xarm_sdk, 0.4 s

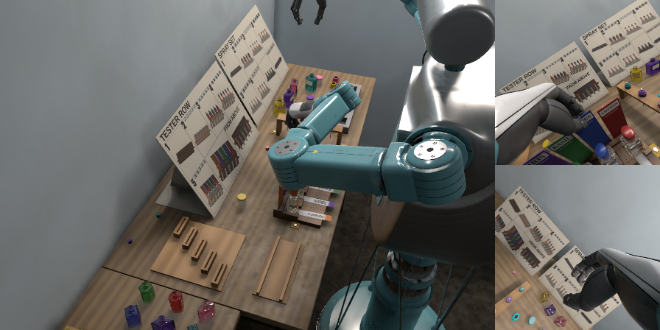R 465 -401 398, 0 0 -100, 98 18 0, 36, tips 14 22 125, 24 73 126, 6 72 126. L 403 -147 175, 9 -22 -97, -100 0 -9, 0, tips 16 -41 124, 24 -54 125, 6 -53 125. Base. Camera 148 934 1030, 27 -69 -67, -93 -36 0
right.set_servo_cartesian([465.4, -401.0, 397.7, 180.0, -0.1, 100.3])
right.set_gripper_position(314)
right.move_thumb(14.4, 21.8, 124.8)
right.move_index(24.3, 72.6, 125.6)
right.move_middle(5.9, 72.0, 125.7)
left.set_servo_cartesian([402.7, -147.3, 175.0, -174.5, -12.8, -91.2])
left.set_gripper_position(0)
left.move_thumb(15.8, -40.6, 124.4)
left.move_index(23.7, -54.0, 125.3)
left.move_middle(6.2, -53.1, 125.4)
base.move(0.0, 0.0, 0.0)

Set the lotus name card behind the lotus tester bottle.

right.set_servo_cartesian([465.3, -400.8, 397.6, 179.9, -0.1, 100.3])
right.set_gripper_position(316)
right.move_thumb(14.5, 21.5, 124.8)
right.move_index(24.2, 72.1, 125.6)
right.move_middle(5.9, 72.1, 125.7)
left.set_servo_cartesian([402.5, -147.4, 163.9, -174.5, -12.8, -91.3])
left.move_thumb(17.0, -48.3, 122.0)
left.move_index(23.5, -51.4, 123.8)
left.move_middle(6.1, -49.2, 123.4)
